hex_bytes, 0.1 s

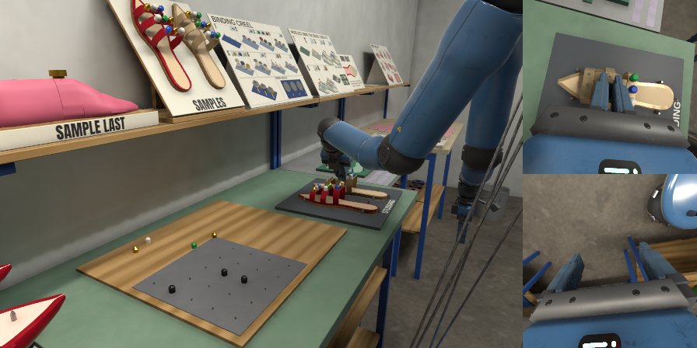R 745 597 1224, 0 100 0, -53 0 -85, 94. L 274 345 1188, 32 77 56, 87 0 -49, 12. Base. Camera 1243, 0 28 96, 100 0 0

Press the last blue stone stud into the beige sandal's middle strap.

8008008008008008000008007FF8007EA802815B9F800800800
